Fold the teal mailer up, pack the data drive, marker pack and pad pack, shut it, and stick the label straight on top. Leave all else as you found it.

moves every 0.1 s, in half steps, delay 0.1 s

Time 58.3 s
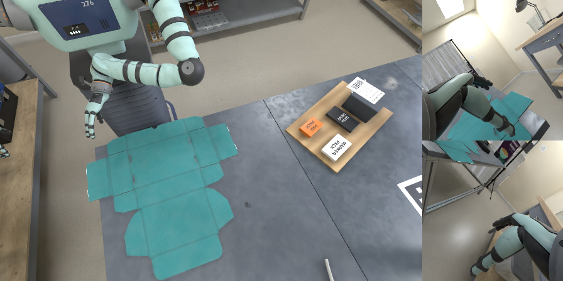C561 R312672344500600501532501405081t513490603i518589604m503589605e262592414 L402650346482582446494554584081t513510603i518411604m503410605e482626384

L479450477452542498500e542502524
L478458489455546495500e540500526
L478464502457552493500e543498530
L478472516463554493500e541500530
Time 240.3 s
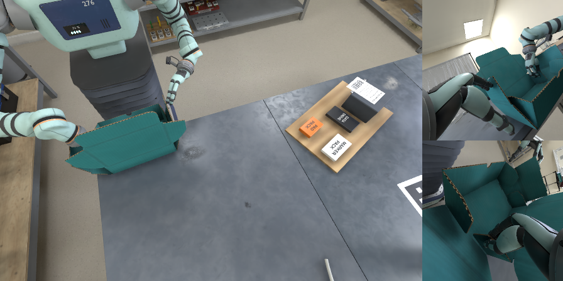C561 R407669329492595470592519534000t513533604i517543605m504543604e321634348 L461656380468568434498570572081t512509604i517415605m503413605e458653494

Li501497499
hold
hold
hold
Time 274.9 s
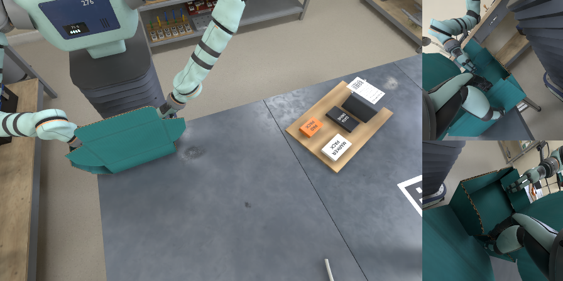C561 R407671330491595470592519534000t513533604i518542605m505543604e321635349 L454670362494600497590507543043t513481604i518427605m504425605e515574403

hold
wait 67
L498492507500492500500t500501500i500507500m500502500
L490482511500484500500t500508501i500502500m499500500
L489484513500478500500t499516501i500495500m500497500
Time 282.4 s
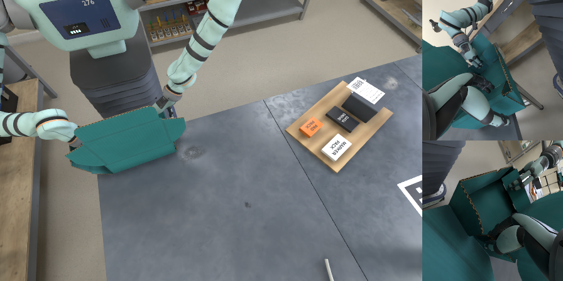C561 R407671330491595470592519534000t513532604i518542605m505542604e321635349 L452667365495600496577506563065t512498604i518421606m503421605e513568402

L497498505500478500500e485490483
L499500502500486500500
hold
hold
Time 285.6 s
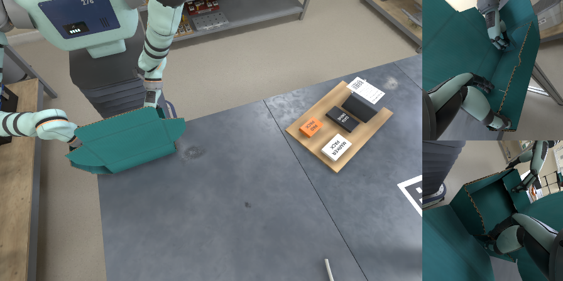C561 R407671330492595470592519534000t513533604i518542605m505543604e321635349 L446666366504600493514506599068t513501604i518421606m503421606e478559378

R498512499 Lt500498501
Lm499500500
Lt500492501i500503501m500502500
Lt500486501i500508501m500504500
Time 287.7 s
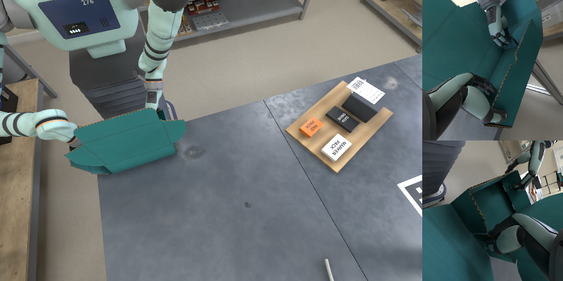C561 R407671330491595470592519533000t513533604i518542605m505543604e321635349 L447667366504600493510507599045t513489604i518433605m504430605e478561377

L502500501
hold
hold
hold
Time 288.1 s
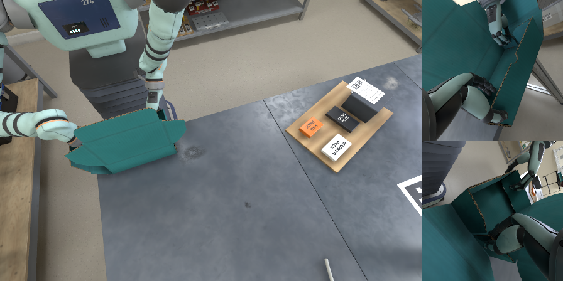C561 R407671330491595470592519533000t513533604i518542605m505543604e321635349 L447667366504600493509507599045t513489604i518433605m504430605e478561377

hold
L501500502m500502500
R498514501
Re501502510 Le496500499
Re502496516 L500502500e496500499
Re503490520 Le498502501
R498516499e504488522 Lt500499500e499502502
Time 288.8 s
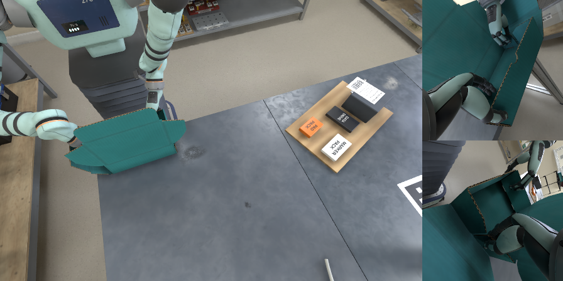C561 R407671330491595470592519533000t513532604i518542605m505542604e321634350 L447667366505600493509507599045t513489604i518433605m504431605e477561377

Re505484526 Li500499500e499500502
Re505482528 Le499500504
Re507478527 Le500500506
Re507476527 Le500500506
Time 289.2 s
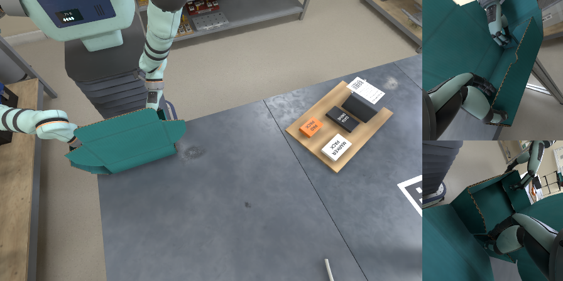C561 R407671330491595470592519534000t513532604i518542605m505542604e322629355 L447668367505600493509507599045t513489604i518432605m504430605e477561377

Re509476527 Le500498506
R496514501e509476527 Le500498508
Re511476524 Le498498509
Re512476522 Le498496509
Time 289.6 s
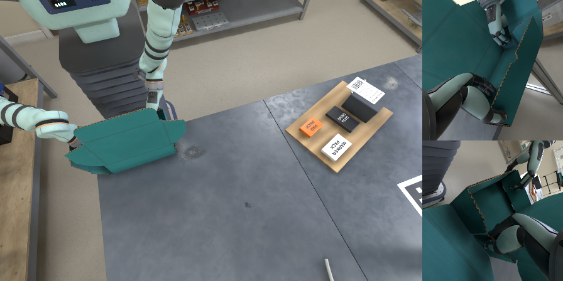C561 R407671330491595470592519534000t513532604i518542605m505542604e323622359 L447668366505600493509507599045t513489604i518432605m504431605e477561379

Re512476520 L502498501e498496509
Re511478518 Le498496509
R496512501e510484516 L500498500e500498506
Re509488512 Le500498506
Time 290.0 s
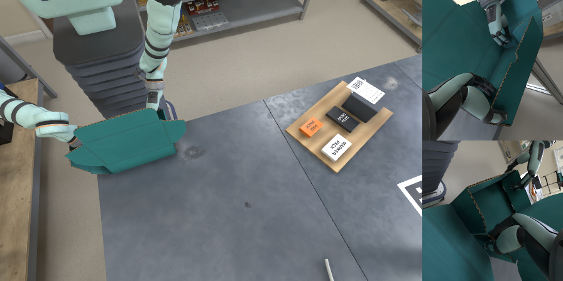C561 R407671330491595470592519534000t513532604i518542605m505542603e326616363 L447668367504600493509507599045t513489604i518432605m504431605e476560380

hold
R498510499e506496507 L502496499e499496502
hold
R496512499
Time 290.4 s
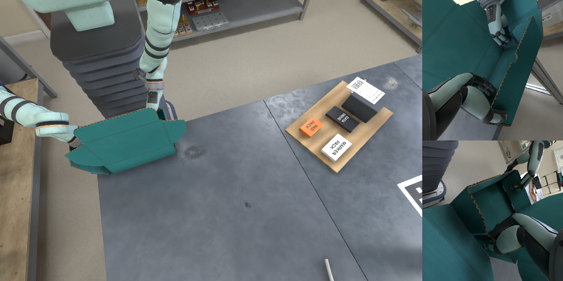C561 R407671330491595470592519534000t513532604i518542605m505542603e327614365 L447668367504600493509507599045t513489605i518432605m504431605e476559381

hold
L500498500
hold
Le509502504
Le547516520
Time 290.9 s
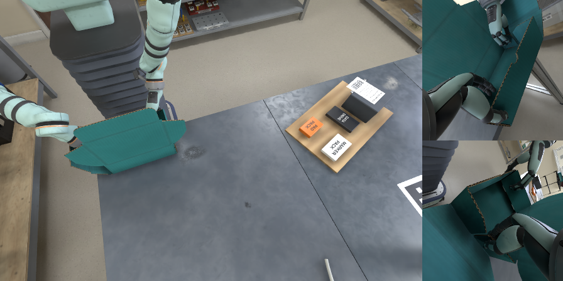C561 R407671330491595470592519534000t513532604i518542605m505542603e327613365 L447667366504600493509507599045t513489605i518432605m504431605e476559381

Le582534542
L501500502e592548556
Le586554566
Le577560570
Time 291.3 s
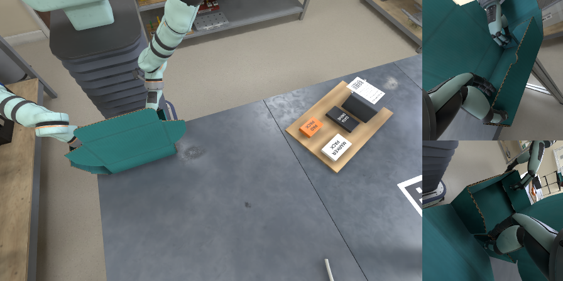C561 R407671330491595470592519534000t513532604i518542605m505542603e327613365 L447667367505600493509506599045t513489605i518432605m504431605e490566389

L502498499e565562573
R496510499 Le554566577
Le542566580
L502498499500498500500e525556564
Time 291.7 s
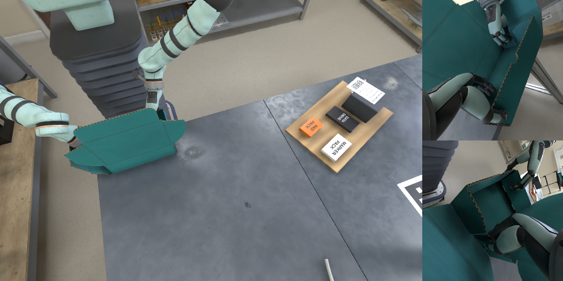C561 R407671330491595470592519534000t513532604i518542605m505542604e327613365 L447667367505600493509506599045t513489605i518432605m504431605e504579405

L504502499503496497500
L485504498503498497500e496548530
R496512499 L480502495503498497500e491614598
L511502501507492494500t500510500i500490500m500490500e485622622
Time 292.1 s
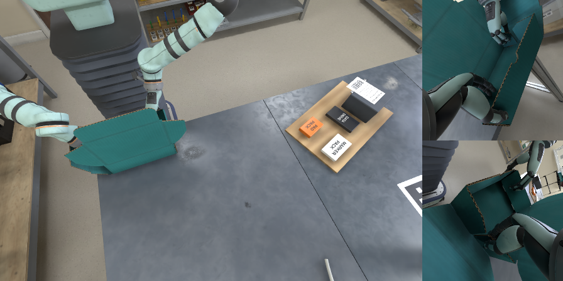C561 R407671330491595470592519534000t513532604i518542605m505542603e327613365 L446668366506600496508504600045t513490605i518432605m504431605e506590414

L526506505508490492500t500499500i500501500m500501500e486568570
R496510499 L513506501506490492500t500507500i500492500m499492500
R496510499 L501504498504490493500i500497500m499497500
R496512499 L499498498500500500500t500507500i500493500m499494500
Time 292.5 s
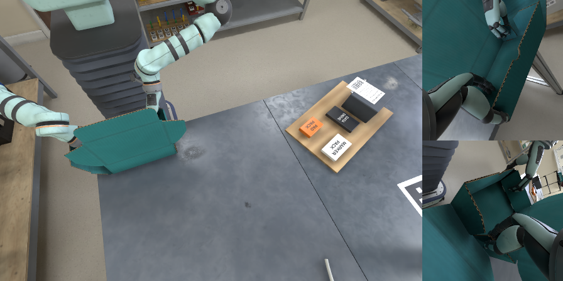C561 R407671330491595470592519533000t513532604i518542605m505542604e327613365 L448669367511599502502498600052t513493605i518428605m504427605e504606429

Lm499494500
Lm499495500
hold
Lm499498500
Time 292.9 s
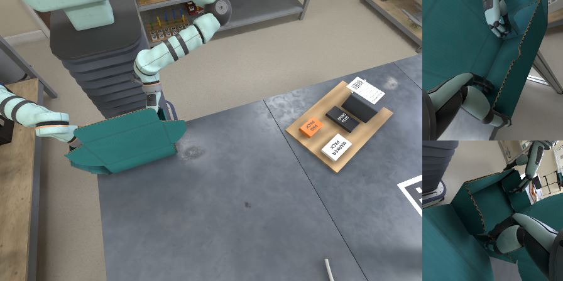C561 R407672330491595470592519533000t513532604i518542605m505542603e327613365 L448669367511599502502498600066t513499605i518422605m504420605e504606429

Lt500502500i500498500
L499498498500498500500t500507500i500493500m498492500
L502498493500496500500t500511499i500493500m498487500e493512506
L504498491500494500500i500493499m499487499
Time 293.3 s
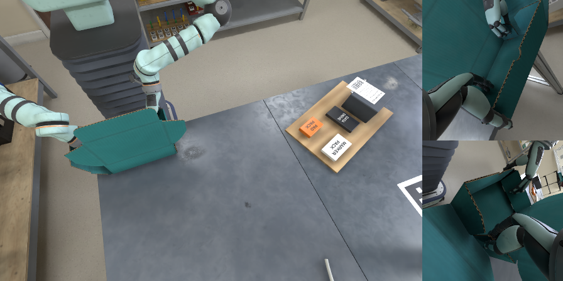C561 R407672330491595470592519533000t513532604i518542605m505542603e327613365 L448669366511599502501498600076t513504605i518417606m503415605e503606429

L501498489500494500500i500496499m499491499
L503498487498494501500i500497499m500496499
L503498487498494499500t500501500m500499500
L503498487499494498500m500502500
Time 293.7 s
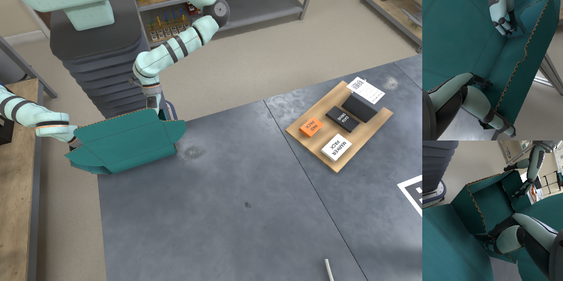C561 R407672330491595470592519533000t513532604i518542605m505542603e327614365 L449669364511599502496499600081t513512603i518411604m503404604e502608429

L503498489500496500500t500499500m500503500
L502498493500496500500t500498501m500504500
Lt500497501m500504501
L499498498m499504501
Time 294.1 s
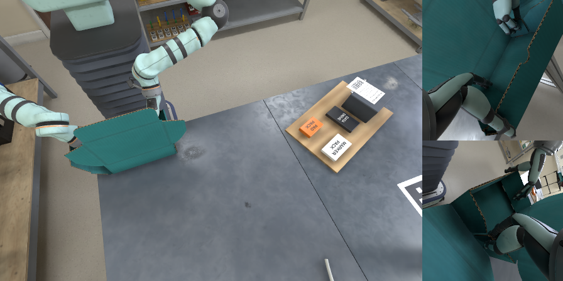C561 R407672330491595470592519533000t513532604i518542605m505542603e327614365 L449669362511599502493499600081t513513602i518411604m504406604e501608428

Lm499505501
Lt500496501m499505501
Lm499505501
Lt500495502
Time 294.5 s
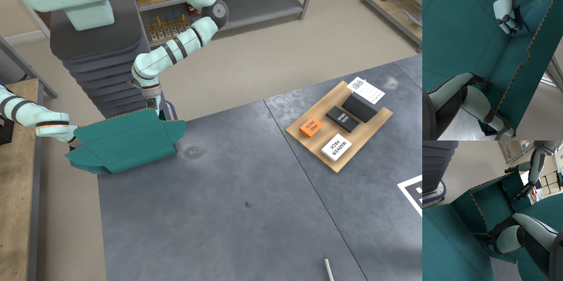C561 R407672330491595470592519533000t513532604i518542605m505542603e327614365 L449669362511599501493499600081t513512603i518411604m504409605e501608428

L500500500502498499500m499504501
L500500500501496498500
L502500499503494495500t500496501m499504500
L502502499505492497500
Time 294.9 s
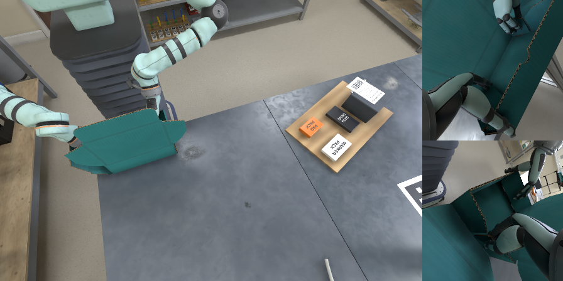C561 R407672330491595470592519533000t513532604i518542605m505542603e327614365 L449669362513599502491499600081t512512603i518411604m504410605e501608427

L502504499505492497500t500496501
L502504501503492495500t501496501
L502504501502492493500m499503501
L502504499504492493500
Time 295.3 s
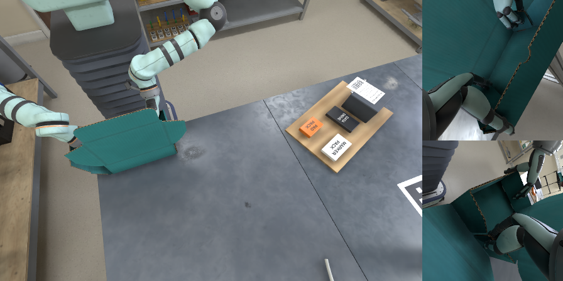C561 R407672330491595470592519533000t513532604i518542605m505542603e327614365 L450670362516599505486497599081t512509603i518411604m504411605e500608426

L502504499505492495500
L502504501503492495500
L502504501503494495500t501497500m499502501
L502506501503494495500
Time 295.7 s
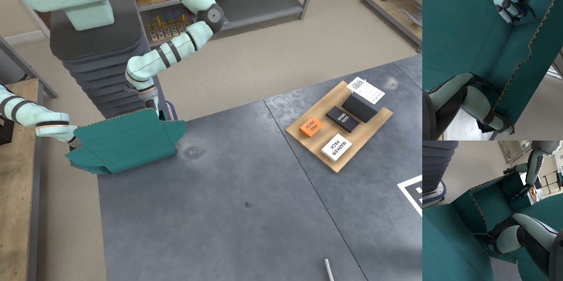C561 R407672330491595470592519533000t513532604i518542605m505542603e327614365 L450670363519598508481496598081t513509603i518411604m504410605e498609423

L502504501503494495500t501497500m498503501
L504502501
hold
Lm497503501
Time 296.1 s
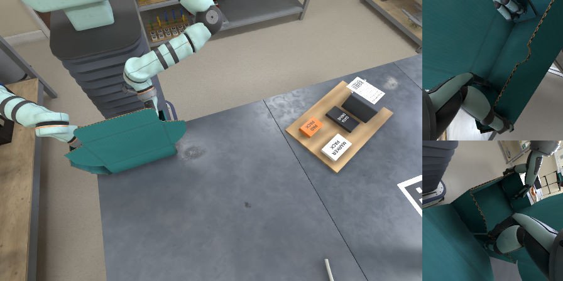C561 R407672330492595470592519533000t513532604i518542605m505542603e327614365 L450671363522597509479496598081t513506603i518411604m505410605e497609422

hold
hold
Lm496503500
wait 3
Lm496503501
Lm495503501
hold
hold
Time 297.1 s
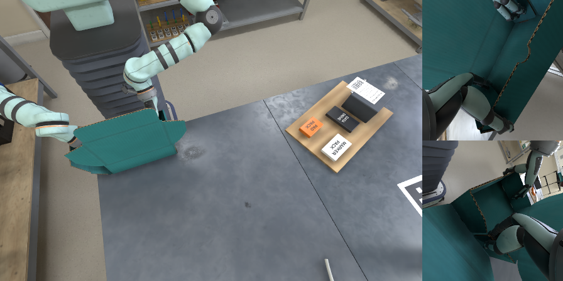C561 R407672330492595470592519533000t513532604i518542605m505542603e327614365 L450671363521597509479496598081t513506603i518411604m504410605e497609422

hold
hold
hold
hold
Lm495503500
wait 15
Lm495503501
hold
L507502502
L509502504
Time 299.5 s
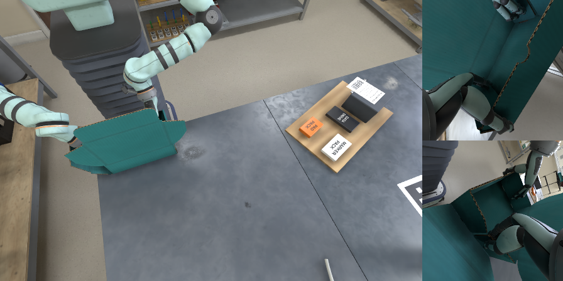C561 R407672330492595470592519533000t513532604i518542605m505542603e327614365 L450671363521597509479496598081t513506603i518411604m503410605e497609422

L512502505
L514504505
L516504504
L516504506
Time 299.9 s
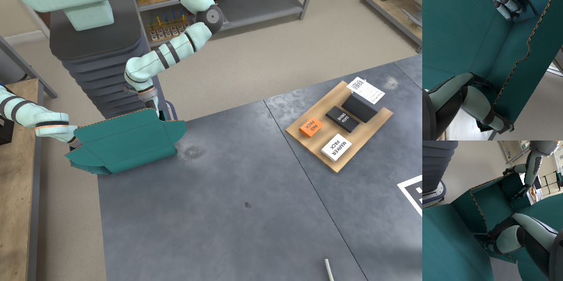C561 R407672330492595470592519534000t513532604i518542605m505542603e327614365 L451671363521597509480496598081t514506603i518411604m504410605e497609423

L514504507
L514504505m493505500
Lt499502501
Lt499504500m492506501
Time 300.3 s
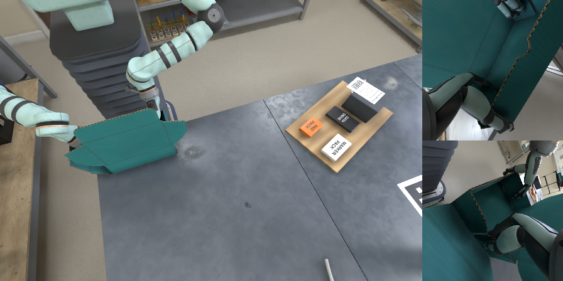C561 R407672330492595470592519534000t513532604i518542605m505542604e327614365 L452671363521597508480496598081t514505603i518411604m506408605e498609423

Lt499504500m491507501
Lt500502499
Lt500501499m491509501
Lt500499500
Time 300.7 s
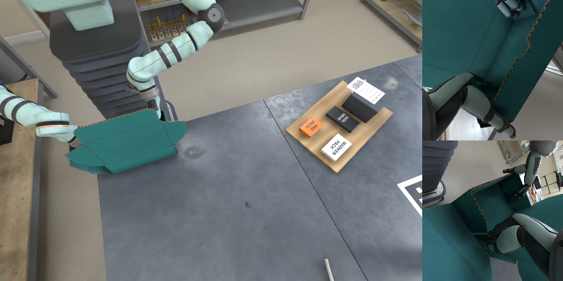C561 R408672330492595470592519534000t513532604i518542605m505542604e327614365 L452671364521597509480496598081t512514602i518411604m505407604e498609424

Lt500496501m490510501
Lt501494503m490511502
L511504501500496500500m490512502
L511502503498498501500t502494503m491512502
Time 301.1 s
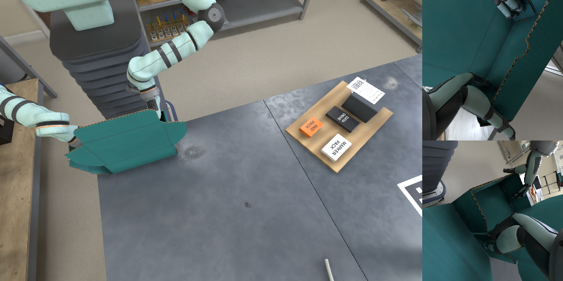C561 R408672330492595470592519534000t513532604i518542605m505542604e327614365 L452671364521597508481496598081t512513602i518411604m504408605e498609424

L512502507498500501500t501495502m491512501
L512500507498504501500
L512500507496504501500m492512501
L513498509495504503500t500499500
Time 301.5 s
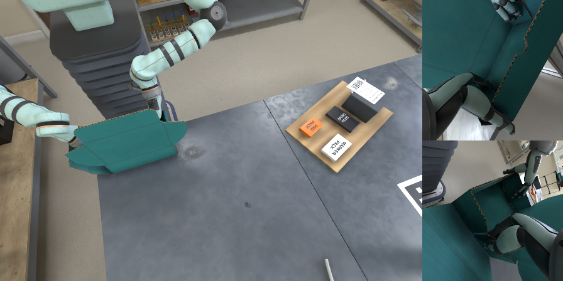C561 R408672330492595470592519534000t513533604i518542605m505542604e327614365 L452671364520598506486497599081t513509604i518411604m503409605e500608426

L513498509495506503500
L512498507497508503500t499501500
L512498507497508503500t499502499m494510500
L512498507495506503500t499503499
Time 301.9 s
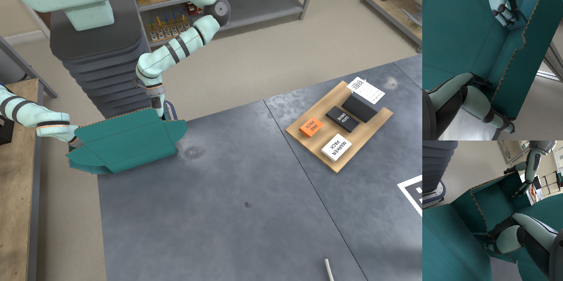C561 R408672330492595470592519534000t513533604i518542605m505543604e327614365 L454671365517599500496501600081t513508604i518411604m502412606e503607430

L512498507495506503500m495509500
L512500507497506503500m495508500
L512500505496506501500
L512498505494506502500m496508500
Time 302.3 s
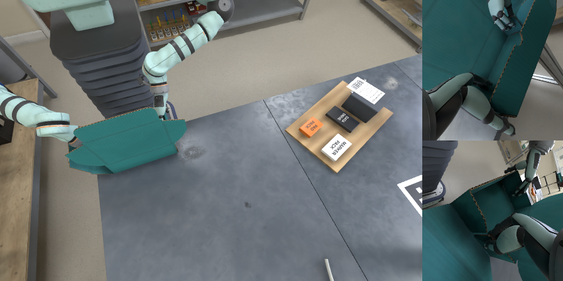C561 R408672330492595470592519534000t513533604i518542605m505543604e327614365 L455671366514599496504504600081t513511603i518411604m502412605e506606434

L512498505496504501500
L509498504498500501500m496507501
L507498502
Lm496507501
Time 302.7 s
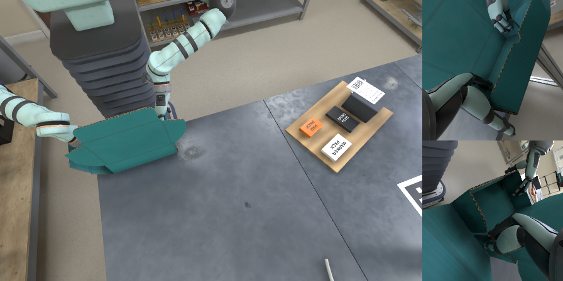C561 R408672330492595470592519534000t513533604i518542605m505543604e327614365 L456671366512599493508506599081t513511603i518411604m502411605e507605436

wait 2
L506498500501502502500t500491502i500504501m499506500e510478485
L497496497501512504500t500490502i500505501m500505500e523424425
R491514498 L507496496501514502500t500491501i500505501m501505500e522382388
L518496497502516501500t500499500i500506500m501505500e510394412
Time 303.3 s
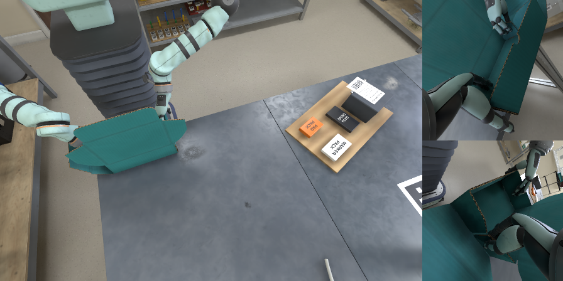C561 R408672330492595470592519534000t513532604i518542605m505543604e327614365 L455671366510599492513507599079t513505604i518414605m502413605e510597429

L515494496503520503500i500505500m500505500e505426449
R491512498 L511496495503524503500t500503500i500504500m498500500e503452472
L509498494502526501500i500505500e502466483
L508496492501528502500e501470487
